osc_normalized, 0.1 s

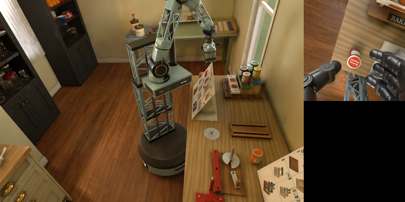R 35 509 215, -1 2 -100, 93 -37 -2, 65, tips 0 -39 176, 30 39 178, 0 49 179, -30 36 178. Base. Camera 1201 -566 1084, -71 29 -64, 47 87 -12

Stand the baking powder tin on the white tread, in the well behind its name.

[-0.028, -0.069, -0.109, -0.002, -0.012, 0.036, 0.15, 0.000, 0.000, 0.000, 0.000, 0.000, 0.000, 0.000, 0.000, 0.000, 0.000, 0.000, 0.000, 0.000, 0.000, 0.000]
